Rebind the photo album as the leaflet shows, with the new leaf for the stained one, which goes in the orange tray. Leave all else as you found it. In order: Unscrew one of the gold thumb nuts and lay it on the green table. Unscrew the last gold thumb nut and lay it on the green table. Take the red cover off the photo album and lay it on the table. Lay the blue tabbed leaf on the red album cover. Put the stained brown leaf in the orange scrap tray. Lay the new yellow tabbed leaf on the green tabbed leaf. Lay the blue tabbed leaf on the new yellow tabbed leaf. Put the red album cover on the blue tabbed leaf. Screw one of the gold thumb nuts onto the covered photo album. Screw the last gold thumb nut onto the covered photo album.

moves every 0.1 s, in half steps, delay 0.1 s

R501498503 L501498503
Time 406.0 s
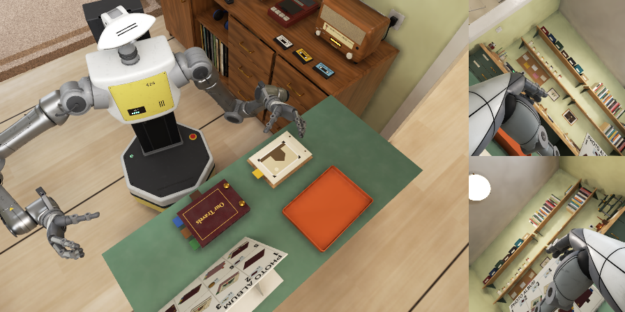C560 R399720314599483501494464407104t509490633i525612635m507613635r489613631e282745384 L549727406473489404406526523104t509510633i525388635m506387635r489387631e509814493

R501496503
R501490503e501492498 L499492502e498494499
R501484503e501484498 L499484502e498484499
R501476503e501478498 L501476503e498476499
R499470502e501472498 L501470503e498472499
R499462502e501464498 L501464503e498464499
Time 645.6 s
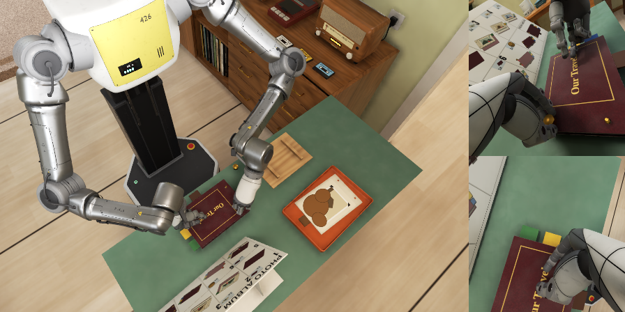C560 R476762335567570523434571476010t516532634i516570635m506547580r489544571e376718343 L513765351501600500545499589014t516466634i526437635m507435635r489453560e554693453

L504498501502584501500t501487496e506424414
L503496499502584501500t501487496m499507498
L500496500503596502500t500488497
L500496500503606502500t500488497
L498496499502610501500t500488496
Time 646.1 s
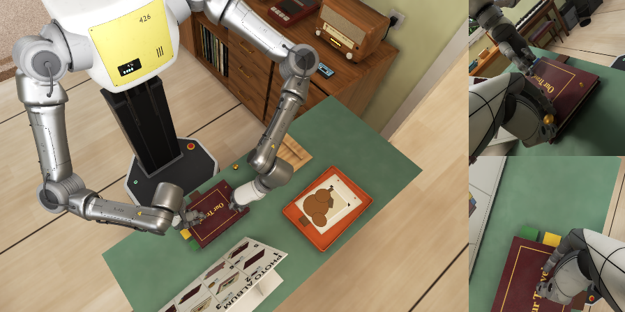C560 R476762335567570523434571476010t516532634i516569636m506547580r489544571e376718343 L513765351501600499597499526014t516465634i526436636m506434635r489453560e555677432

L498496499503610499500t500488496e425494397
L497498501504610498500t500488496
L497498501502608497500t500488496i498506498
L497496501501610498500t500487496e424488423
L497496501501610498500t500487496
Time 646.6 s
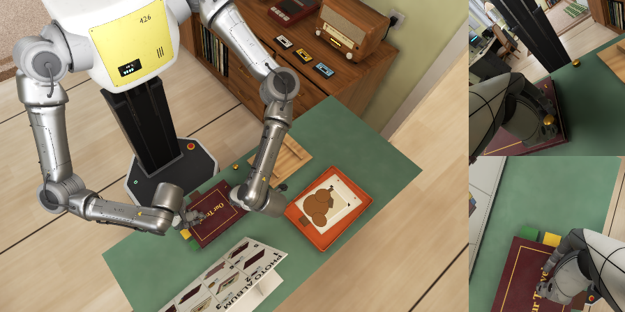C560 R476762335567570523434571476010t516532634i516569636m506547580r489544571e376718343 L513765351499600499571500430014t516466634i526437635m506435635r489453560e537677408

L497496501502610497500t500486496
Ri497525501 L497496501502600497500t500487496e465488469
L497496501502560497500t500487496
L499496502501520498500t500487496
Lt500486496
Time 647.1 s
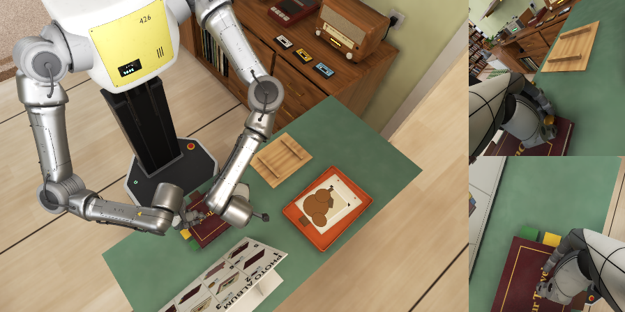C560 R476762335567570523434571476010t516532634i516569635m506547580r489544571e376718343 L513765351500600500492500400014t516466634i525436635m506436635r489453560e527673399

Lt500486496
Lt500491497i499504498m500504498
Lt500497499i500501499m500501499
Lt500501500i500499500m500499500
hold
L499498502t500501500m500499500
Ri496525501 Lt500501500i500499500
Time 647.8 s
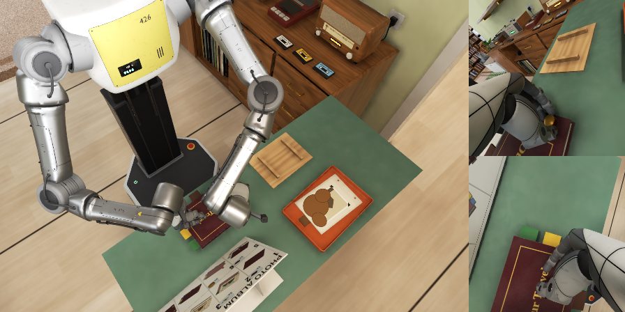C560 R476762335567570523434571476010t516532634i516569635m506547580r489544571e376718343 L513764351500600500490500400018t516468634i526434636m506434635r489453560e527673398

Lt500503500i500497500m500497500
Lt499507500i500491500m500492500r500502503
Lt499508500i500490500m500490500r500503507
Lt499505500r500503507
Lt500501500r500501506
Lr500500504
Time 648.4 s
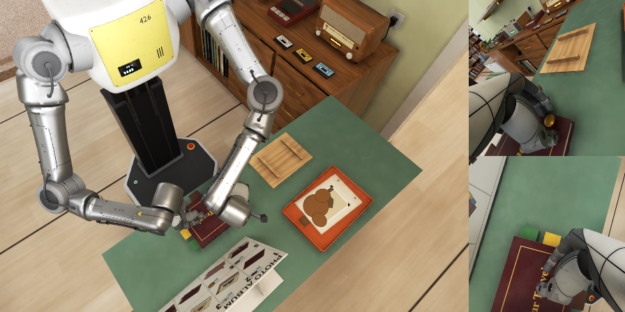C560 R476762335567570523434571476010t516532634i516569635m506547580r489544571e376718343 L513764351500600500490500400036t514476634i526424636m506424635r489457567e527673398

L501498503500490500500
L501498503500450500500
L501500503500410500500r500500501
L501500503500394500500e530512528
L502500501500390500500
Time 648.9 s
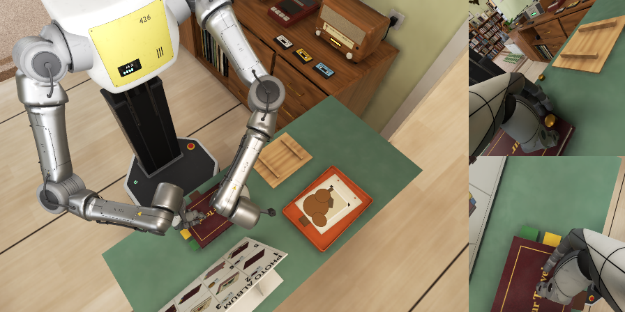C560 R476762335567570523434571476010t516532634i516569635m506547580r489544571e376718343 L513764351500600500526500403036t514475634i526423636m506423635r489457571e529675401

L502500501499390502500m501500500
L501498503499390502500e572506576
L502498504499390502500
L502498504499390502500
Ri497525502 L501498503496390502500e567498597
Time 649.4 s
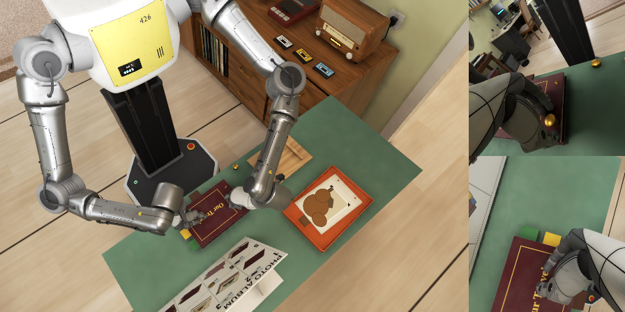C560 R476762335567570523434571476010t516532634i516570635m506547580r489544571e376718343 L513764351501600501596499473036t514475634i526423636m507423635r489457571e545677418

L501500503496394502500
Ri497524502 L501500503497402501500
L498500503496412502500e523526576
L493498503496416502500e502570586
L493498503496414502500
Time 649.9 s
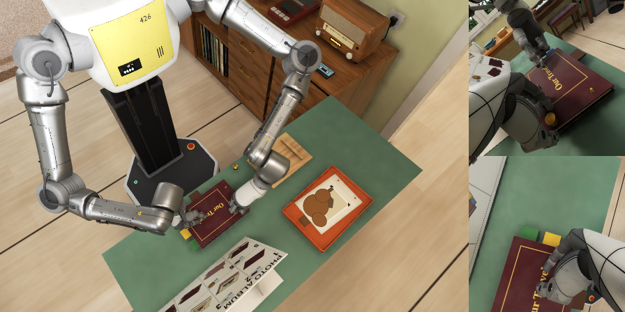C560 R476762335567570523434571476010t516532634i516570636m506547580r489544571e376718343 L514765351501600502577498563036t514475634i526423636m507423635r489457571e558677440

Ri496524501 L494500501496412499500
L494500501496404499500
L497500501497394498500
L500500500498390496500
L500500500498388496500
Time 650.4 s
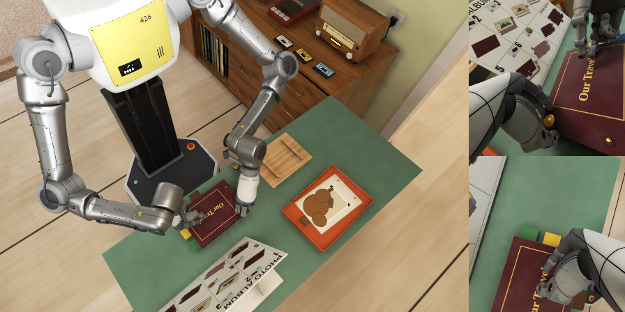C560 R476762335567570523434571476010t516532634i516570635m506547580r489544571e376718343 L513764351499600501500499600036t514475634i526423636m507423635r489457571e544707458

L497500501499388497500e377578467
L496500499499390497500
L497500501501390496500e392534428
L496500502503398495500e409516421
L497498501503436495500t500497500i500504500m500504500
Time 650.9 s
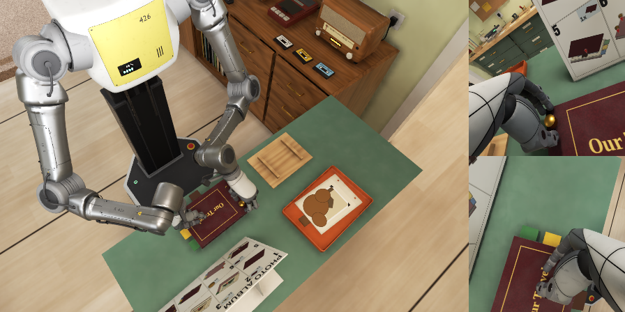C560 R476762335567570523434571476010t516532634i516569635m506547580r489544571e376718343 L513764351498600499413499550036t514475634i526423636m507423635r489457571e513726450

L497498501501476496500t501496500i500506500m500505500
Lt501496500m500505500
Lt501496500i500506500m500505500
Li500506500m500505500
Lt500497500i500506500m500505500
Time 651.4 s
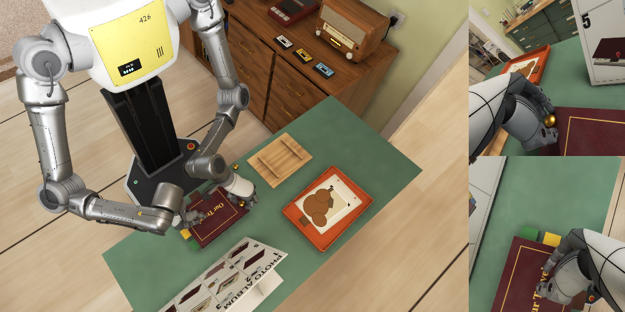C560 R476762335567570523434571476010t516532634i516569635m506547580r489544571e376718343 L513764351500600500403500523025t515470634i526430636m507429635r489457571e505727443

Lt500497501i500506500m500505500
Lt501497501i500501500m500505500
Lt501495500m500501499
Lt500496499i499504499m499502499
Lt501492497i499508498m499505498r500500498
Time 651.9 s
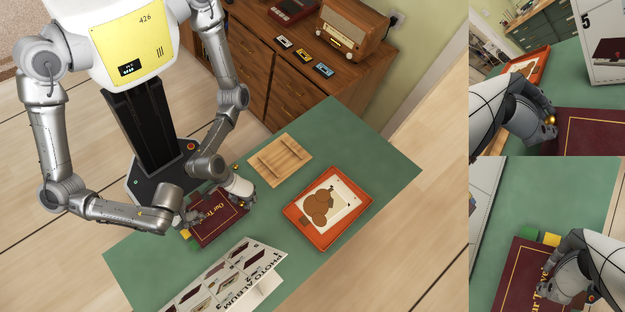C560 R476762335567570523434571476010t516532634i516569635m506547580r489544571e376718343 L513764351500600500403501523016t516466635i526434636m507434636r489457571e505727443

Lt501490497i499509498m499507498r500500497
Lt501490497r500500497
Lt501490497m500505498r500500497
Lt501489497r500500497
Lt501489497r500500497
Ri497524502 L500500500500526500500t500489497r500500497
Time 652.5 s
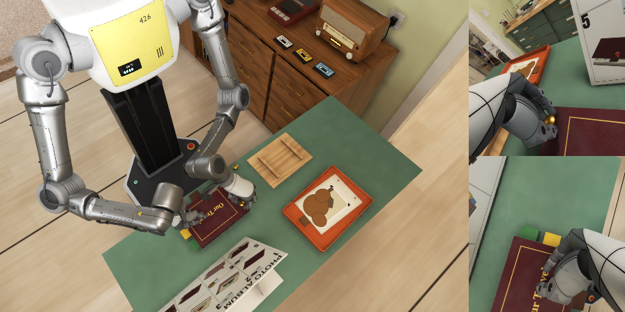C560 R476762335567570523434571476010t516532634i516569635m506547580r489544571e376718343 L513764351501600500403501523014t516466634i527436636m507436636r489456566e505727443

L500500500502570501500t500488497i498508497r500499497e572486547
L502498501501598503500t500488496r500499497
L502498501499608502500t500487496m500507497e615456562
L501498503499610502500t500486496i498508497r500499498
L501498503499610502500t500486496
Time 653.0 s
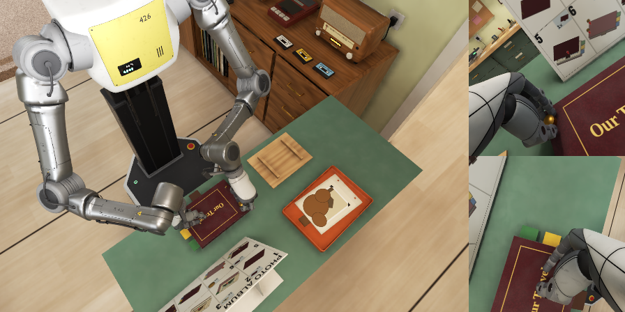C560 R476762335567570523434571476010t516532634i516570636m506547580r489544571e376718343 L513765351501600501445500584013t516466634i526437636m506436635r489455562e524722454

L500498500498610503500t500486496r500499499e616404512
L500498500499610504500t500487496r499499499
L499496502501604503500t500486496
Ri496524501 L500496500501592503500t500486496
L500496500502584504500t500486496
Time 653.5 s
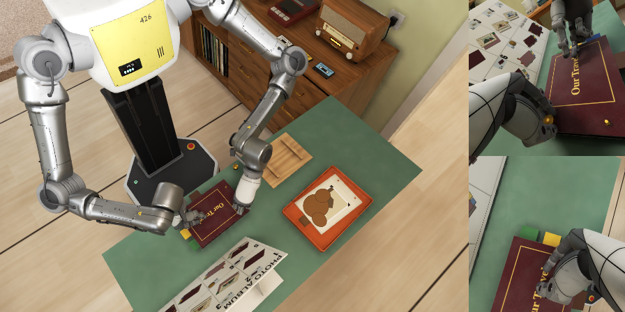C560 R476762335567570523434571476010t516532634i516569636m506547580r489544571e376718343 L513765351502600500542499591013t516465634i526437635m506436635r489454560e553695454

L502496501501580503500t500486496e522386408
L503496499502576501500t500486496
L503496499502578501500t500486496
L501496498502590501500t499487496
L500496500502604501500t499487496
